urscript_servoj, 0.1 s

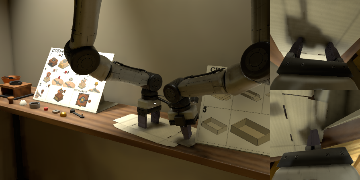R joints -31 -6 -27 97 -34 -80 69, 133 -87 31, -1 -29 -96, -62 -75 23, 0. L joints 20 12 -74 78 23 -73 -78, 309 13 18, 0 0 -100, -59 81 0, 70. Torso joints 602. Base. Camera -807 314 440, 95 -20 -24, -20 -98 2
servoj([-0.5407, -0.1025, -0.4650, 1.6895, -0.5921, -1.3973, 1.2103]) # right
rq_move(255) # right
servoj([0.3459, 0.2154, -1.2933, 1.3623, 0.4065, -1.2797, -1.3595]) # left
rq_move(65) # left
set_torso([0.602])
set_base([0.000, 0.000, 0.0000])

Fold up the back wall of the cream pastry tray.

servoj([-0.5352, -0.0906, -0.4805, 1.6597, -0.5945, -1.3801, 1.1902]) # right
servoj([0.3435, 0.1994, -1.2967, 1.3138, 0.4033, -1.2453, -1.3682]) # left
